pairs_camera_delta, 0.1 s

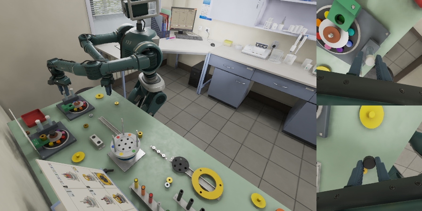R -349 -96 1119, -6 77 63, 11 -62 77, 28. L -627 -83 1057, -8 78 63, -96 -24 18, 29. Base. Camera 739, 7 -77 -63

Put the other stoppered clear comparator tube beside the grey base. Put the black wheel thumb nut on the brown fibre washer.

R: position x=+0 y=+0 z=+0 rotation rx=-0.1 ry=+0.0 rz=+0.0 grip=-28 | L: position x=+1 y=-16 z=-13 | base forward=+0 left=+0 turn_left=+0.0
